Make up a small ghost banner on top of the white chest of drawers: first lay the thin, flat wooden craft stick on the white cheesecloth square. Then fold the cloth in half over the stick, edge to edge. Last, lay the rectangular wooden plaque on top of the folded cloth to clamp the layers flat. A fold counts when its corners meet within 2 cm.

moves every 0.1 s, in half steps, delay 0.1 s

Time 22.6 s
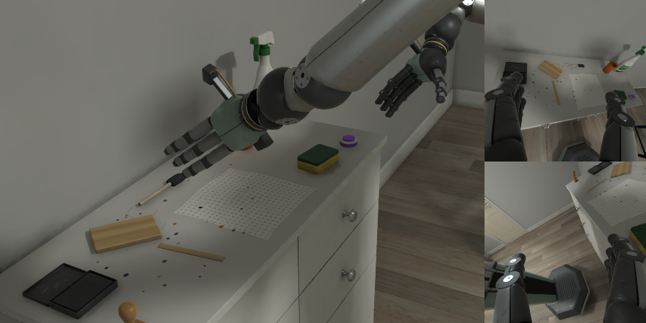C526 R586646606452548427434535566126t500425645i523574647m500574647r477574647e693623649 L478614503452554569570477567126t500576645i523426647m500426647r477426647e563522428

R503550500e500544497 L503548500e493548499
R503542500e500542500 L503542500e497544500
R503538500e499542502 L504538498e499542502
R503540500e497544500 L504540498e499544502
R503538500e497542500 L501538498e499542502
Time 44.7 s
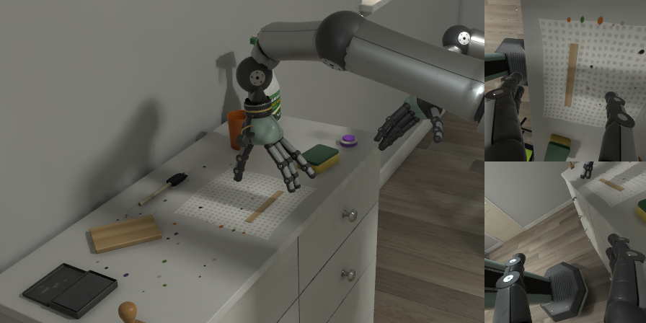C526 R586667606452548427434535566126t500424645i523574647m500574647r477600632e693645649 L502673579506599487417512554126t500576645i523426647m500426647r477398629e536581526

hold
R495496496502500501500t500504500i500497500m500497500e495492506 L498498496502492501500t500497500i500504500m500504500
R488492492503500503500t500507500i500493500m500493500e491486511 L494496495503482503500t500493500i500507500m500507500
R479486490507500504500t500509500i500491500m500491500e483486514 L488494492507466504500t500490500i500509500m500509500
R471482488510500506500t500510500i500490500m500490500e471496512 L482492493510454506500t500490500i500510500m500510500e480498468
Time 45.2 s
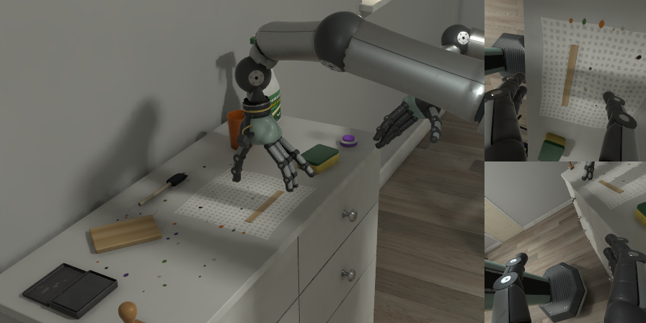C526 R583665605451549428433532567118t500431645i523566647m500566647r477601631e691643651 L500672579506599491410509542118t500569645i523434647m500433647r477398629e534581523

R465480486510500506500t500509500i500490500m500490500e462506507 L478492492509448508500t500491500i500510500m500510500e482492466
R460478485512502508500t500508500i500490500m500490500 L480490493511442509500t500492499i500510499m500510499
R458480488512502508500t500506499i500489499m500489499 L481490494510442506500t500494499i500511499m500510499
R455482488510502506500t500506499i500489499m500489499 L477490493509442505500t500494500i500511500m500510500
R444482489510504503500t500507500i500489500m500489500e435502508 L475492495509442502500t500493500i500511500m500511500
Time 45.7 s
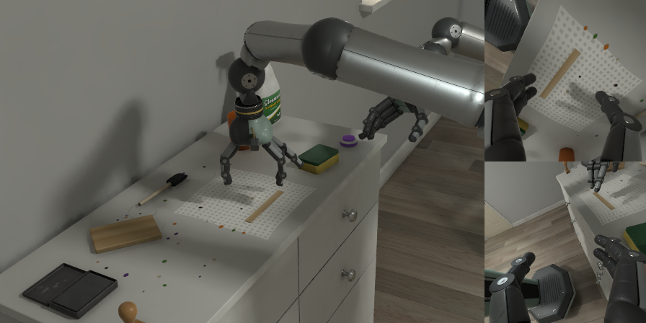C526 R572660602447553433432521570090t500442645i523550646m500550646r477601631e679645652 L494670578501600502400501490091t500558645i523450646m500449646r477398629e529581513

R435484490512506502500t500508499i500490500m500490500e432488513 L477492493510442498500t500492500i500511500m500511500e493502486
R431486492512506502500t500509500i500489500m500489500e425488508 L477492493510442495500t500491500i500511500m500512500e496502492
R430486490512506502500t500509500i500489500m500489500 L475492495508442494500t500491499i500511500m500511500
R427488491513508500500t500510500i500488500m500488500e418492498 L475496492506440492500t500491499i500512500m500512500
R427490493511508499500t500510500i500495500m500495500e425476505 L475494492506440492500t500490500i500505500m500505500e494512498
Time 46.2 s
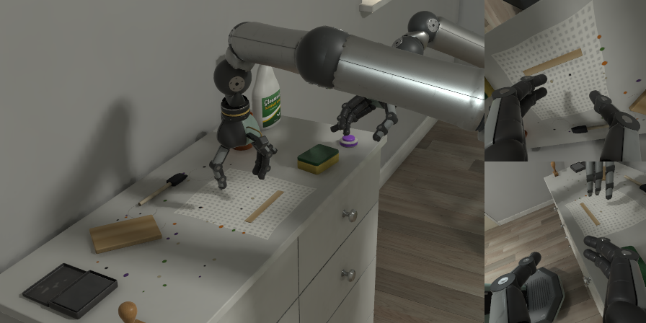C526 R552657601444559442436513576063t500454645i523534647m500534647r477601631e659642653 L487668577502599510421508439063t500546645i523467646m500466647r477398629e527583509

R426494498511506499500t500509500i500495500m500495500e425474499 L477496493508442491500t500490500i500505500m500505500e497508500
R423498501514506499500t500510500i500496500m500496500e420480490 L478496495506442490500t500490500m500504500e499512504
R419502502516506500500t500511500e416482484 L475498495506442490500t500489500i500503500m500503500
R418504504514506499500t500503500i500497500m500497500 L475498495508442488500t500494499i500505499m500505499r500501501
R422504505513504498500t500511498i500490498m500490498r500499501 L477500493506442487500t500499500i500501500m500501500r500499500e501516508
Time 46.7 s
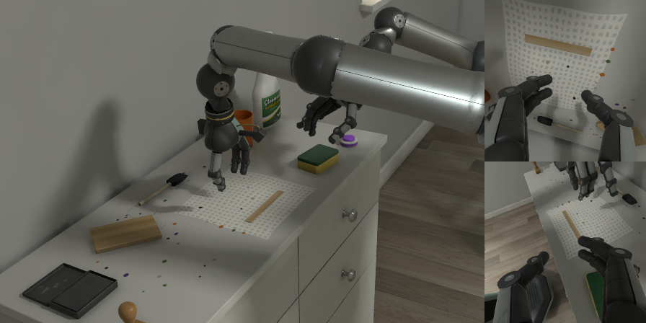C526 R530658602442566452440505580044t500467645i523528646m500528646r477601631e638636651 L479668577505598518466518408043t500533645i523472646m500472646r477398629e525586507

R424506506513506498500t500502500i500501500m500501500r500502498 L477500493504442485500t500499500e504512517
R428508510511508496500t500505499i500499500m500499500r500502498 L478500495503444487500t500497500i500502500m500502500
R430510514510510495500t500500501i500504501m500504501 L478502495504442485500t500488497i500509498m500509498r500503503e504520519
R435514515508510494500r500503497 L478504495506444484500t500498500i500499500m500499500r500499499e508522522
R436516517506510492500 L478504495504442483500t500500501e508518525
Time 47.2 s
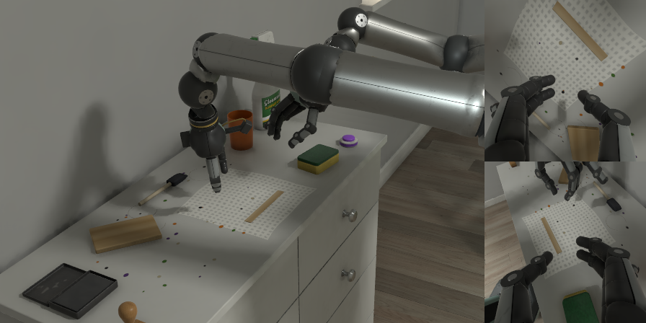C526 R510661605443573462445501584038t500471645i523527646m500527646r477600631e620629644 L472669576507597525522523405032t500527643i523477645m500477646r477399631e526590510

R438514518506512492500 L480504493504444483500e511522527
R441514521506512492500i500501500m500501500 L480504493504444483500e514530536
R446518520508510491500 L480506493503444481500e520536548
R454518521508508491500 L481506494502446479500e519534542
R462518523505508491500 L483506496502446479500e511532525
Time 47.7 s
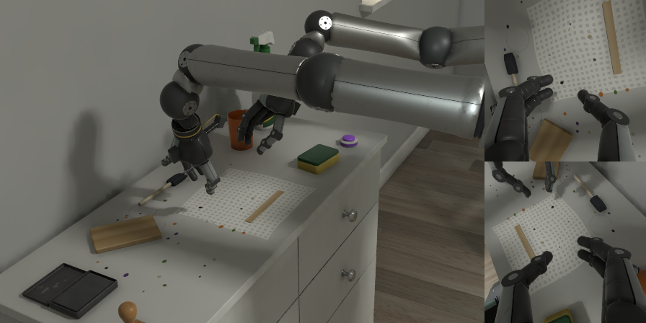C526 R494667611447580471453500588040t500470645i523528647m500528647r477600631e605620634 L465671575509594532571517431040t500529645i523472646m500472646r477399631e529596518

R465520523505510491500 L481506494502444479500e504528508
R466520521506508490500 L482508493502448479500e494520492
R469520518505506491500 L484506491503452481500e495518490
R481522507504506493500 L489506491502462486500e497518495
R491508511504506495500 L495502496502476491500e497512495
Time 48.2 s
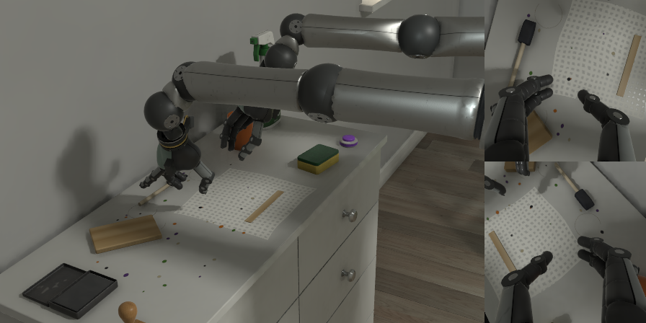C526 R485674617453585477458502591040t500470645i523528647m500528647r477600631e591607616 L459673575510592539595502470040t500529645i523472646m500472646r477399631e529601518

R499494510 L501500498501488496500
hold
hold
R510498501
hold
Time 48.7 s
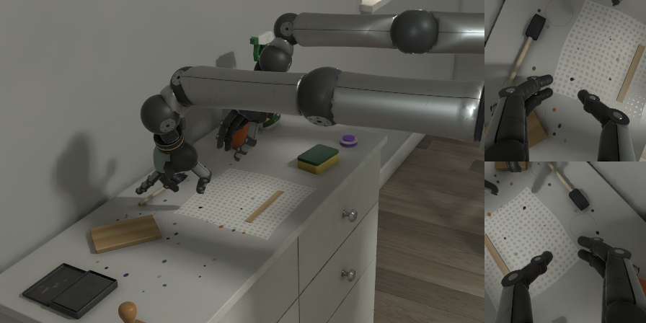C526 R484673618453586479460500592040t500470645i523528647m500528647r477600631e587603607 L458673575510591540597500475040t500529645i523472646m500472646r477399631e528601517

R510498498
R511498496502500501500 L508496496
hold
hold
hold
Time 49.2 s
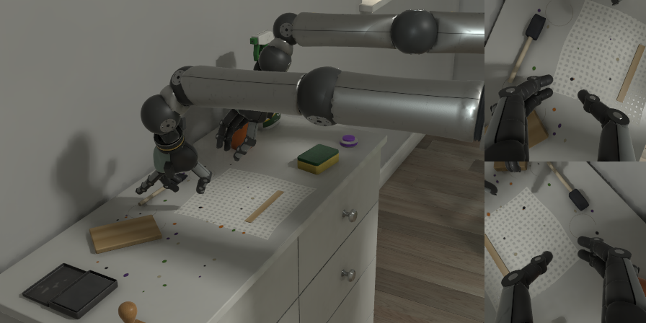C526 R483673619453586479460500591040t500470645i523528647m500528647r477600631e587603607 L458673575510591540597500475040t500529645i523472646m500472646r477399631e528601517

hold
hold
L511496499
L513496500
hold
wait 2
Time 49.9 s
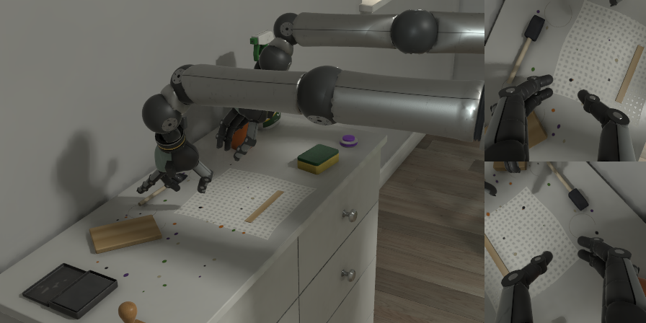C526 R484673619453586479460500592040t500470645i523528647m500528647r477600631e587603608 L459673575510591540597500475040t500529645i523472646m500472646r477399631e528601517

R516504487498500499500e514516527 L507498498
R518500491499500502500e523534551 L507498498499500502500
R517494501e517528535
R515494504 L507498501
hold
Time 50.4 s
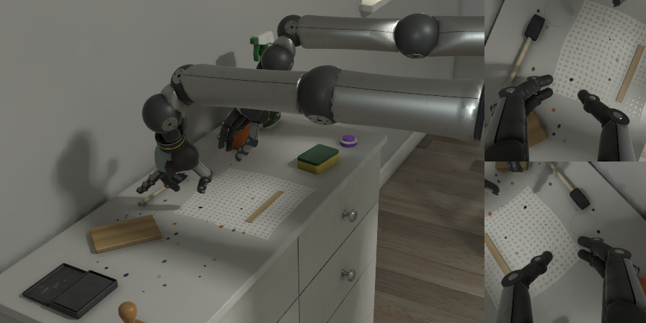C526 R485673618453585479460500592040t500470645i523528647m500528647r477600631e591608616 L459673575510592539597500475040t500529645i523472646m500472646r477399631e529601518

hold
hold
hold
R495488509506504502500e488488474 L508504496497500503500
R499500504507502498500e478476455 L510510495495500503500
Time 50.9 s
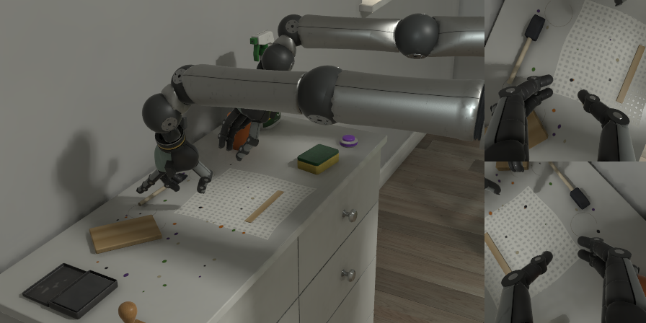C526 R485673619452586480460500592040t500470645i523528647m500528647r477600631e590607615 L458673575510592539597500475040t500529645i523472646m500472646r477399631e529601518

R509522489506500490500e481482458 L510518495489500504500
R512536486509498484500e489498473 L508528494485500506500
R513542488508498481500e496522486 L510536495485500506500
R522554487504498477500e500538494 L508534496490500505500
R522552490e503544497 L507532495495500503500
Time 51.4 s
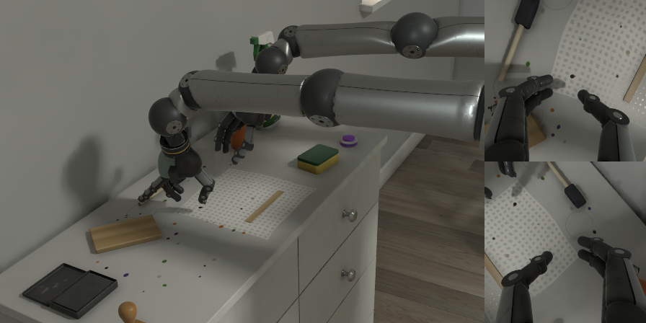C526 R484679618460591486460497592040t500470645i523528647m500528647r477600631e588608608 L459681574506596529597501475040t500529645i523472646m500472646r477399631e530605521

R512532495502500494500e504540498 L507526495
R506512500e504530498 L508518496
R507508498e506524502 L508508496
Re503516500 L508508496
L507508498t500501500
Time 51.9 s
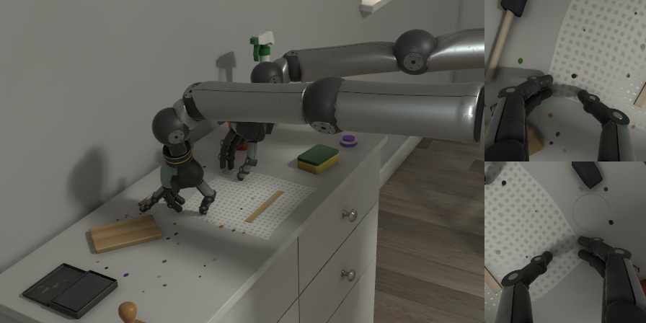C526 R486687617465593486460498591040t500471645i523528647m500528647r477600631e589616608 L459685574505596527597502475039t500528645i523472646m500472646r477399631e531607521

hold
Rt500500499 Lt500502500
Lt500503501
R506502500
R506504500
R506504500e503514500
Lt500503502
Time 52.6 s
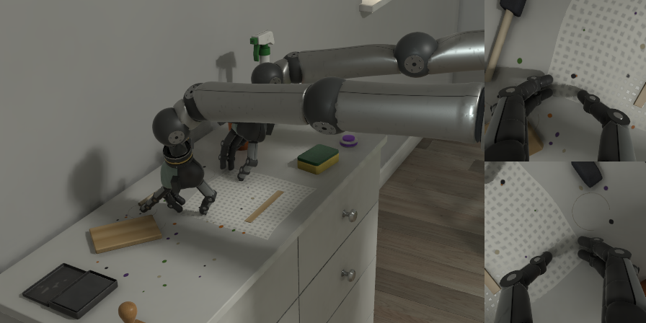C526 R486687617465593486460498591040t500470644i523528647m500528647r477600631e589617608 L459686574506596527597501475038t500528644i523472646m500473646r477399631e531608521

Lt500504502m500499501
R506504500t500500501
hold
R507504498t500502501i500497500m500497500r500502498 Lt500498501i500502501m500503500
R507504495t500504500i500495500m500495500e504516498 L510506498t500495500i500504500m500506499
R507504495t500505500i500495500m500495500 L511504496i500505500
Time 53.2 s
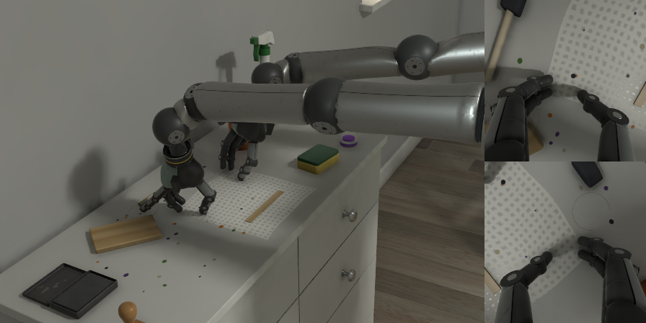C526 R486687617465593486460498591038t500471645i523527647m500527647r477600632e589619608 L459685574506596527597501475037t500528645i523473647m500473647r477399631e531607521

R508504494i500495500m500495500 L510504498t500495500i500505500m500506500
R508504494t500504500i500495500m500495500 L510504498t500495500i500505500m500504500
R508504494t500504500i500495500m500495500 L510504498i500505500m500504500
R508504494500500500500t500504500i500495500m500495500 L510504498t500495500i500505500m500505500
R508504494t500504501i500495500m500495500 L510504498i500505500m500505500
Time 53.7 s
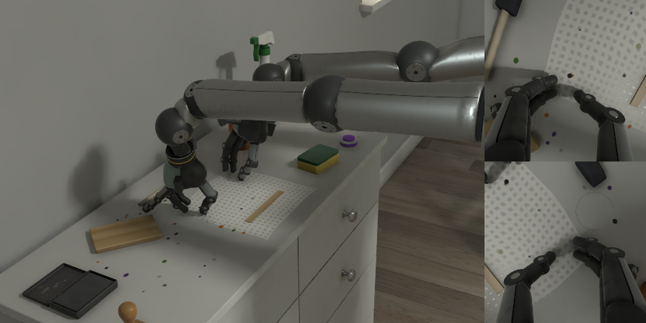C526 R486687615465593486460498591024t500477644i523519647m500519647r477600632e590622608 L461685573506596527597501475024t500522645i523481647m500481646r477399631e531606521

R507504495t500503501i500495500m500495500 L510504498t500496500i500505500m500505500
R507504495t500503501i500495500m500495500 L510504498t500496500i500505500m500505500
R508504494t500504500i500495500m500495500 L510504498t500496500i500505500m500505500
R508504494t500504500i500495500m500495500 L510504498t500496500i500505500m500505500
R508504494t500504500i500495500m500495500 L510502498t500496501i500505500m500505500
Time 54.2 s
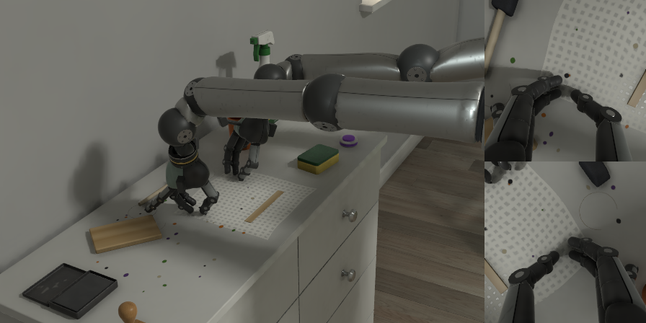C526 R487687614465593486460499591011t500483644i523512647m500512647r477600632e590624608 L462685573506596527597501475011t500517644i523488647m500488647r477399631e531606521

R508504494t500504501i500495500m500495500 L511502496i500505500m500505500
Rt500503501i500495500m500495500 L511502496t500496501i500505500m500505500
R508504496t500503501i500496500m500496500 L511504496t500495500i500505500m500504500
R508504494t500504501 L510504498t500495500m500503500
R508506494t500504500 L510504498t500495500
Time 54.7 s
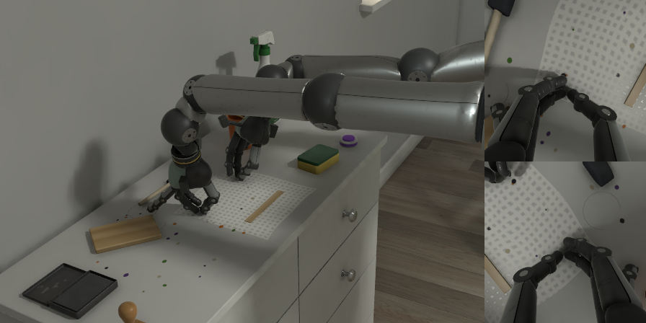C526 R488687612465593486460498592000t500489645i523505647m500505647r477600632e591626607 L464685573505596527597502475000t500511645i523495647m500495647r477399631e530605521

R507506495t500505500 L510504498t500495500
Rt500502499i500498499m500496498 Lt500498499i500502499m500504499r500499499
Rt500505498i500495498m500493497r500500499 Lt500495497i500505498m500507497r500501501
Rt500506497i500494498m500492497r500496503 Lt500493496i500506497m500508496r500505504
R506504500m500492497r500494505 Lt500493497i500504498r500507506
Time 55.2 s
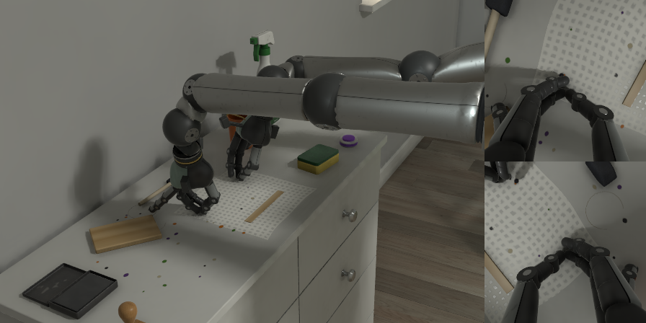C526 R488687612465593486460498591000t500492644i523502646m500506647r477598633e591627607 L464685573505596527597502475000t500508644i523499646m500495647r477400632e531606521

Ri500498499r500495504 Lr500507505
Rr500497502 Lr500506505
Rr500497502 Lr500507504
Lr500507504
Rr500497502
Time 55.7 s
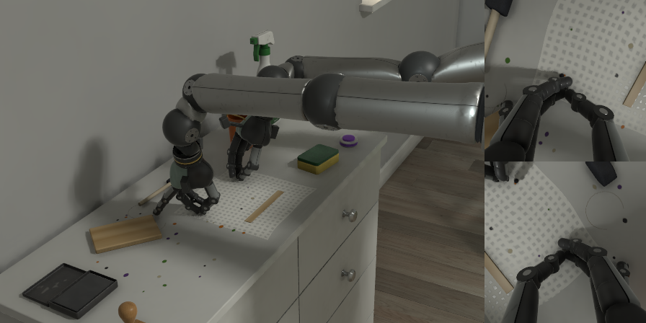C526 R488687612465593486460498591000t500492644i523498644m500506647r477590639e591627607 L464686573505596527597502475000t500508644i523501644m500495647r477410639e531606521

R506500500 L508498496r500506503
R508496499 L508494496r500506503e495496493
R510488498 L510488495r500506503e492488485
R510480498 L511480493r500505502e490484484
R510474498 L512476495e490480481
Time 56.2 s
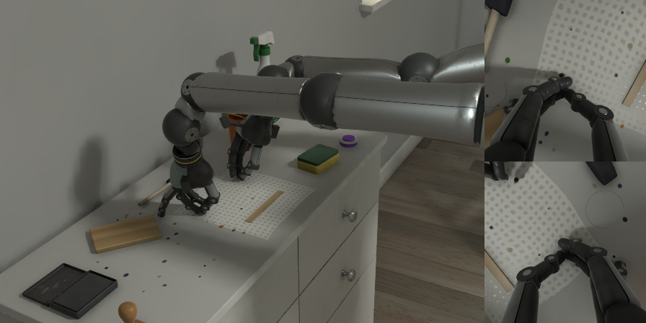C526 R488686612465593486460498592000t500492644i523498644m500506647r477587641e592628608 L464684573506596527597501475000t500507644i523501644m500494647r477420644e529603518

R511476496 L514478493
R508478496 L512480495
R508484496 L512484495e493490489
R507486498 L511488496e492488485
R507490498 L510492495e495494493
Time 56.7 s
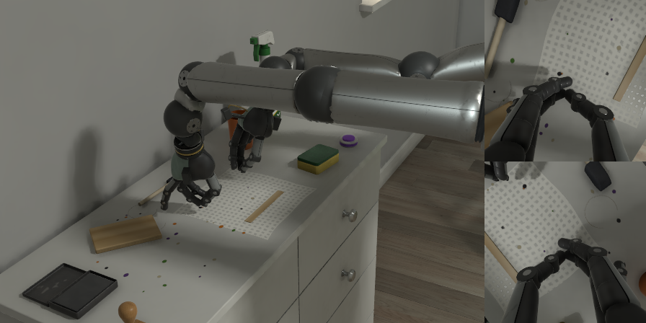C526 R489681611465593486460498592000t500492644i523498644m500506647r477587641e591627608 L465680572505596527597502475000t500507644i523501644m500494647r477423645e526598512

Le502502504
hold
hold
hold
hold
hold
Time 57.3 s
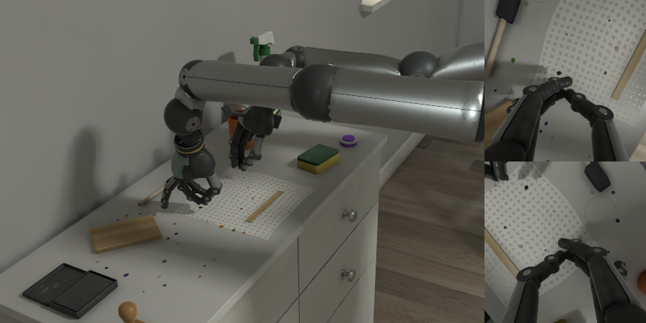C526 R490680611465593486460498591000t500492644i523498644m500506647r477587641e591627608 L465679572505596527597502475000t500507644i523501644m500494647r477423645e526597511

R507496498
R510496498
hold
hold
hold
R500498503
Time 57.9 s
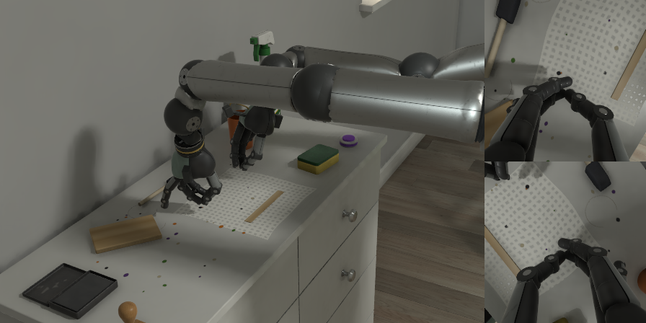C526 R490680611465593486460498592000t500492644i523498644m500506647r477587641e592628608 L465679572505596527597502475000t500507644i523501644m500494647r477423645e526597511

R496498505 L507500498
hold
hold
hold
hold
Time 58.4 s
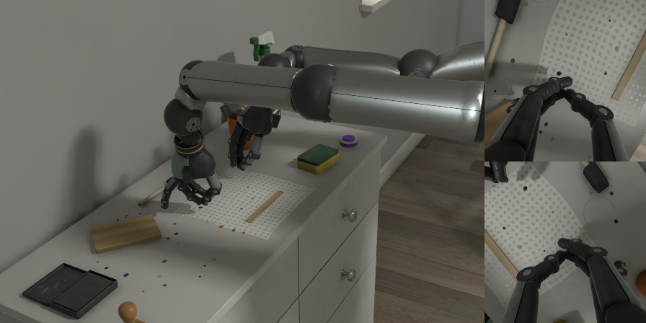C526 R489680611465593486460498591000t500492644i523498644m500506647r477587641e591626608 L465679572505596527597502475000t500507644i523501644m500494647r477423645e526597512

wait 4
R504498498e496480505
Re494462510
R504496498e492456509
Re490454505
R507498498e490452499
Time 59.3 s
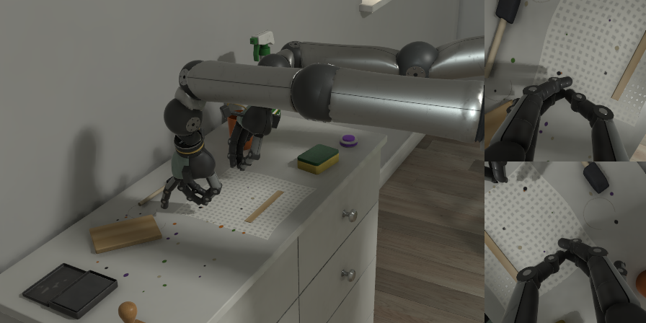C526 R489680611465593486460498592000t500492644i523498644m500506647r477587641e590619609 L465679572505596527597502475000t500507644i523501644m500494647r477423645e526597512

Re490452494 L507498495
Re490456487
Re487456481
R508496496
R510496498e493476484
